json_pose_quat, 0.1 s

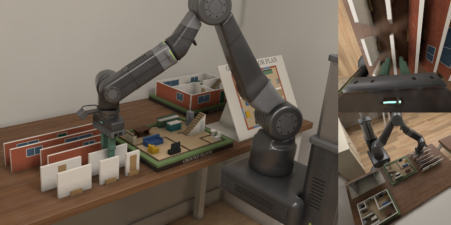R 360 446 865, 0 0 -100, 100 -1 0, 24. Base. Camera -667 1121 1460, 70 -63 -35, -65 -76 6
{"arm": {"position": [0.360, 0.446, 0.865], "rotation": [0.002, 0.711, 0.703, -0.001], "gripper": 0.024}, "base": [0.000, 0.000, 0.000]}

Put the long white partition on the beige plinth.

{"arm": {"position": [0.359, 0.446, 0.862], "rotation": [0.001, 0.712, 0.703, 0.000]}}
